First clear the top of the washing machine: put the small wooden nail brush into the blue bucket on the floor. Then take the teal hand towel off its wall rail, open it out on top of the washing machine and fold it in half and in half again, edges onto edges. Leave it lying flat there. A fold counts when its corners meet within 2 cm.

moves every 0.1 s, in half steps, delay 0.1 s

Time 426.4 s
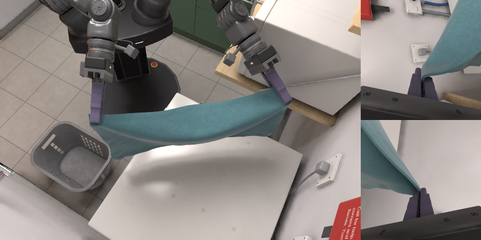C564 R446659325491549413507413451003e383616432 L573664345557541429494589546003e500614468

hold
hold
hold
hold
hold
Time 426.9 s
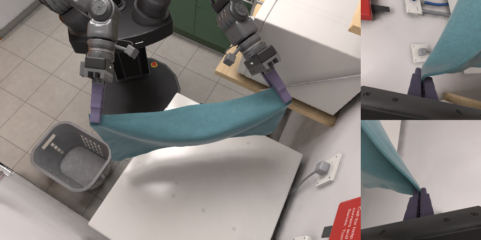C564 R446659325491549413507413451003e383616432 L573664345557541429494589546003e500614468

hold
hold
hold
hold
hold
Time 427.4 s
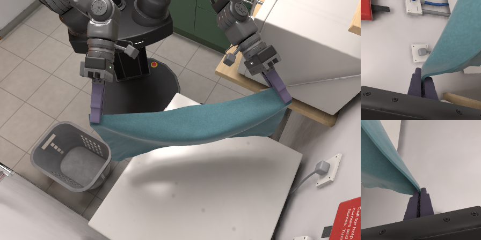C564 R446659325491549413507413451003e383616432 L573664345557541429494589546003e500614468

hold
hold
hold
hold
hold
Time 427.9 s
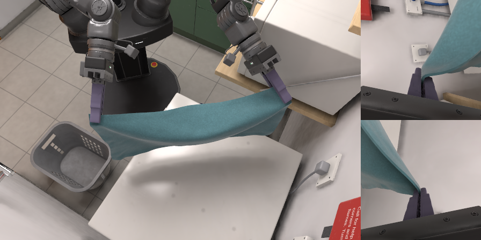C564 R446659325491549413507413451003e383616432 L573664345557541429494589546003e500614468

hold
hold
hold
hold
hold
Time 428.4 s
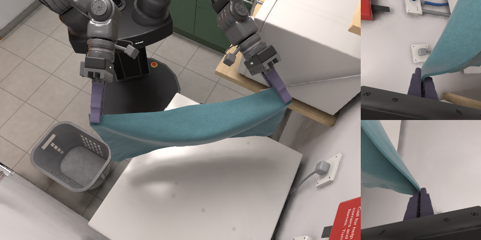C564 R446659325491549413507413451003e383616432 L573664345557541429494589546003e500614468

hold
hold
hold
hold
hold
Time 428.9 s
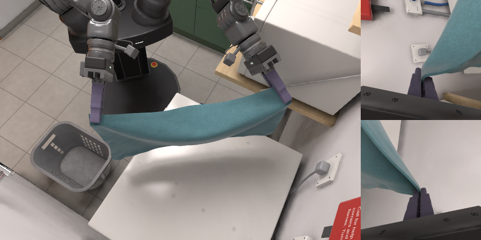C564 R446659325491549413507413451003e383616432 L573664345557541429494589546003e500614468

hold
R496506501 L498504500502500500500
R494516499 L498514498502498498500
R493528495 L497526492502496498500
R490540491 L494536489500496498500
R489548486 L497546484499494496500e459518448
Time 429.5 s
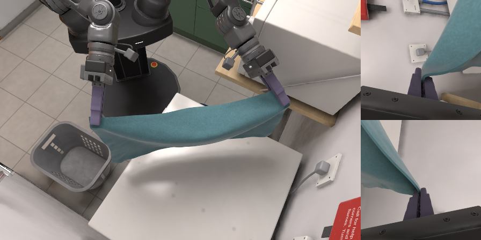C564 R445662324491549413506413451003e383617431 L573667343558542430493588547003e499615465

R490552477 L496548476499494494500e459526438
R496548464498500498500 L500546464497496496500e477536439
R500542453496498499500 L508542452494498499500
R506536440496498499500 L512538441492502499500
R511530431495496497500 L512532431489504498500
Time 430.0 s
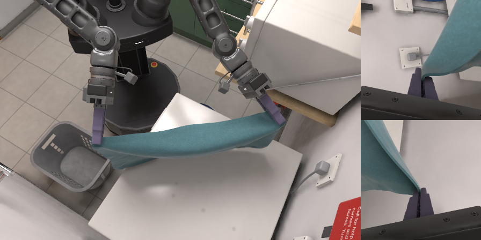C564 R444676315491548413506413452003e385621425 L573681334562539432494589545003e492623450

R512528429495496497500 L514526429487504498500
R511526431493496497500 L512522431487504498500
R509522436493496497500 L511520435488504500500
R510520439493496497500 L512520439486504500500
R511520443 L510518441486502498500
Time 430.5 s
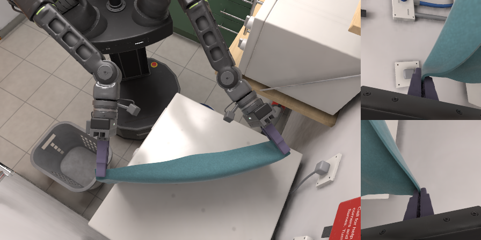C564 R447685296494544411506411455003e392632413 L577690315560532426495593536003e499640436

R509522446496498499500 L513518445487502498500
R506528452496496499500 L510524454489504498500
R506534464498496498500 L508528464
R504542479502498500500 L504536477
R500550490506500499500 L500546488500502500500
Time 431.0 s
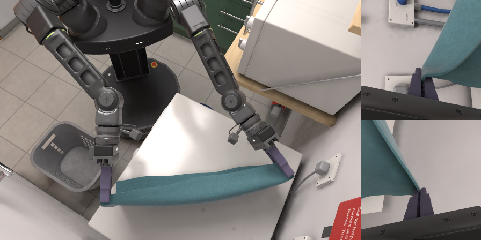C564 R450693281497542409506409458003e398644406 L580698301558525423496596528003e504660428

R500550498508500499500 L499546496502500502500
R498544502506500501500 L500540502504500501500
R499532504504500501500 L499528504504500499500
R499522504504500501500 L499518504
R498510502 L497506505500500500500
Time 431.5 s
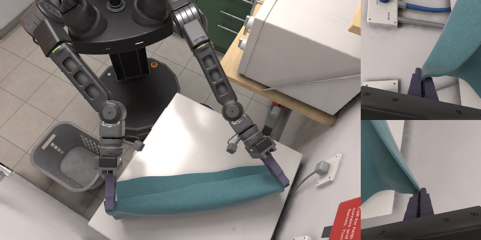C564 R450706280497547412506412453003e400650403 L581710299558527423496595531003e506670426

hold
hold
hold
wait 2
R497506507502500500500 L499504504502500500500
R497516509504500499500 L499512506504500501500
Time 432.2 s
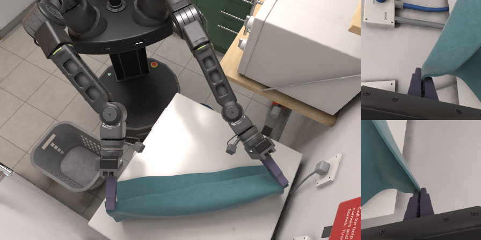C564 R450708280497548412506413452003e400651402 L580711299558528423496595531003e506671426

R498528513506500501500 L499526506508500501500
R499538518509502503500 L499536506512500500500
R500548522513502502500 L502544510516500501500
R498552527514502502500 L502544514519502503500
R495548531513502502500 L499542520519502503500
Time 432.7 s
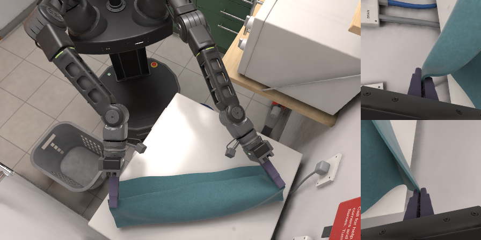C564 R450717283496554416507416446003e400653402 L581720299558536427495591540003e510678426

R496544535511502502500 L498536525519502503500
R496538537511502502500 L495532529517502503500
R495534539511500502500 L496530533515502504500
R494530538509500503500 L495522531514502502500
R494530536509502503500 L495522529514502502500
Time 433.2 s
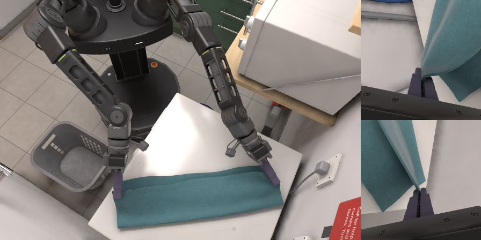C564 R450729292494562422508422437003e399653401 L581731305555549432493583555003e514677428

R496528533508502501500 L495524527515500504500
R497524529506500501500 L497520527515500504500
R496522525506500501500 L496516523513502502500
R496518521 L495512519509502503500
R496510515504500499500 L496508515507500503500
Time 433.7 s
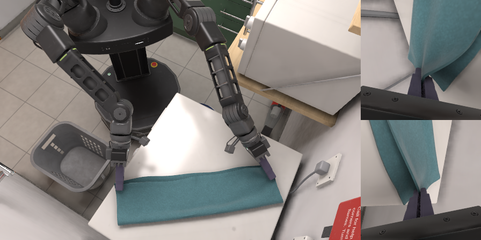C564 R449737301492567426509427432003e398652402 L580737311553559439492575565003e516674430

R498506511 L498502511504500501500
L497500507
hold
L497498505
hold
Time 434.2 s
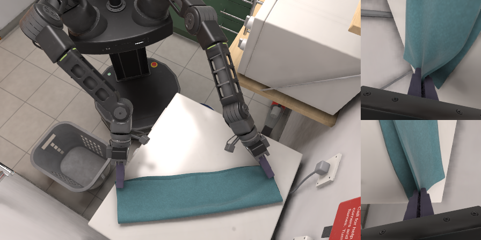C564 R449739303493568427509428431003e398651402 L580739313552561440491573568003e517673430

hold
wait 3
R496500501 L497498505
hold
L497496505
hold
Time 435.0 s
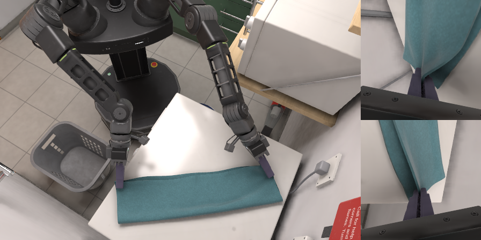C564 R448739302493568427508428431003e398652402 L580739313552561440491573568003e517673430

hold
R499498506
R497498509 L497498505
R497498509 L497498507
R497498509500500500515 L497496507500500500515
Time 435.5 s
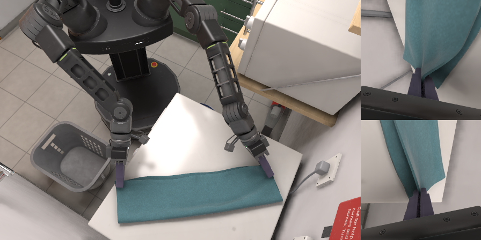C564 R448739303493568427508428431003e398651402 L580739313552561440491573568003e517672430

hold
hold
hold
hold
hold
